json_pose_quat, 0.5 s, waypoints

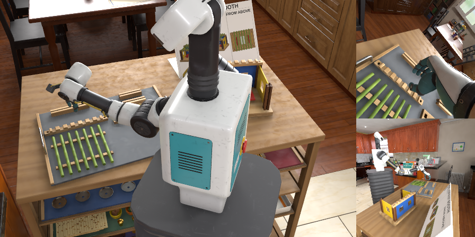R 620 -369 106, 0 0 -100, 80 -60 0, 30, tips 15 24 124, 21 69 125, 4 70 125, -13 70 122, -27 72 110. Base. Camera -197 676 1076, 26 -72 -64, -94 -33 -2
{"arm": {"position": [0.620, -0.369, 0.106], "rotation": [0.002, -0.894, -0.449, 0.000], "gripper": 0.030, "thumb": [0.015, 0.024, 0.124], "index": [0.021, 0.069, 0.125], "middle": [0.004, 0.070, 0.125], "ring": [-0.013, 0.070, 0.122], "little": [-0.027, 0.072, 0.110]}, "base": [0.000, 0.000, 0.000]}

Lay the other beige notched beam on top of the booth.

{"arm": {"position": [0.626, -0.351, 0.064], "rotation": [-0.001, -0.904, -0.428, -0.002], "ring": [-0.013, 0.071, 0.122]}}
